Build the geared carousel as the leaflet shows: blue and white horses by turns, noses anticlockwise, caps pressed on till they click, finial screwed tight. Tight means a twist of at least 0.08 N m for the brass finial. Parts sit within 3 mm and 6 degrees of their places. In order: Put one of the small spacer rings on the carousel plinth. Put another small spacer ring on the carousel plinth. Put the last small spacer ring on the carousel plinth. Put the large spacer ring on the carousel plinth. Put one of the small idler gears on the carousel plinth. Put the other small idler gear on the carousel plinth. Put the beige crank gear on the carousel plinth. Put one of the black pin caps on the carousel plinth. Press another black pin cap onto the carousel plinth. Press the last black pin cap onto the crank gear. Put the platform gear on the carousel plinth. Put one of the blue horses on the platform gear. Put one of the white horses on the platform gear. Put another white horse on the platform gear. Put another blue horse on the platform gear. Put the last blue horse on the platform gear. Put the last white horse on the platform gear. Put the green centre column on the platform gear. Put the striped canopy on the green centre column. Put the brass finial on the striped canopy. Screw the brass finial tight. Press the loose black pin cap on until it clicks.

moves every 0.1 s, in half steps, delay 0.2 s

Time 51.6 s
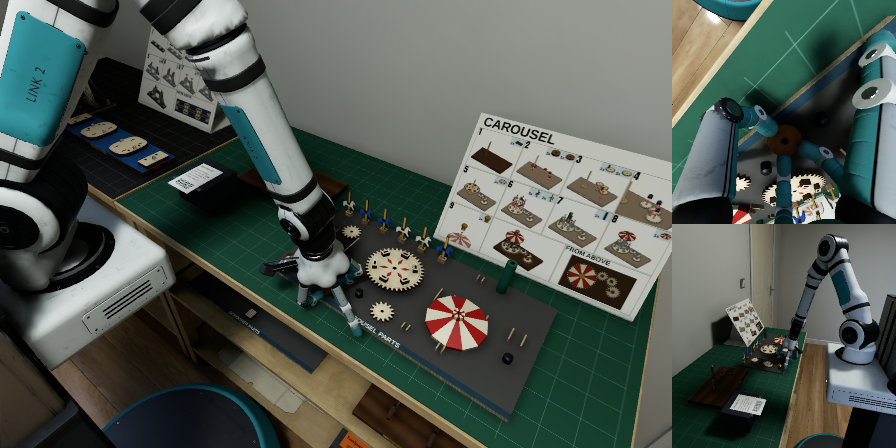C539 R497653386513597522567475569032t500475632i609465632m515519632r486519632l391464633e446500365

R498468500i494502505r502497499l506502504
R498478500i494502504
Rt500505497i494502504
R500498498i493502504l504502503
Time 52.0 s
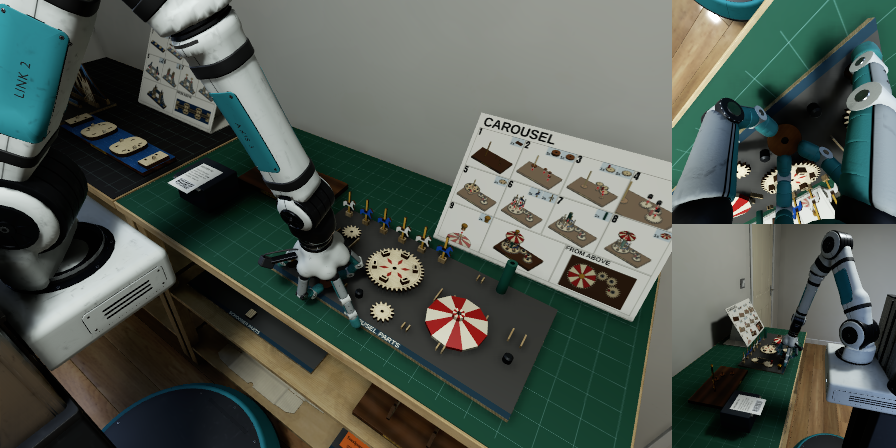C539 R497647386513597522567475569032t500476632i603467638m515519632r486519632l399467639e442497364

Ri493502504l506502503
Ri493502504l505502503
R498496500i494502503m497496498l502501501
R498476500t500504497i495502502m497497498r501498499l503501501
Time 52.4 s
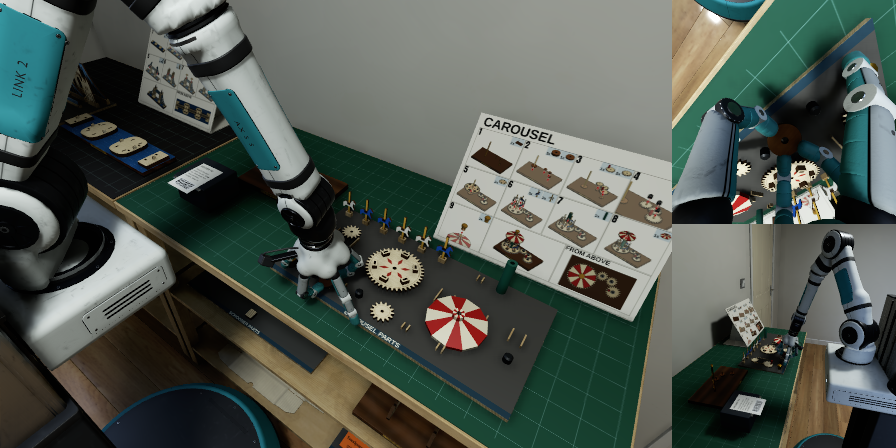C539 R497647386513597522567475569032t500476632i595469642m514519632r486519632l405469642e441497364

R500450500
R500420500499500504500t500503498i499500500m498497498r501499500
R498398500497500505500i502499499
R497384505496500507500i503499499m498498498l499499499
